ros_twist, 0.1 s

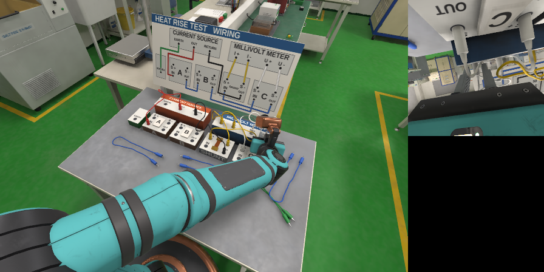R 614 -309 894, 91 -4 -41, 5 100 0, 26. Camera 67 -167 1484, 64 13 -76, 21 -98 2

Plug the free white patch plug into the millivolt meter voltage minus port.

twist: {linear: {x: -0.128, y: 0.003, z: 0.061}, angular: {x: 0.00, y: 0.00, z: 0.00}}
gripper: {position: 0.026}
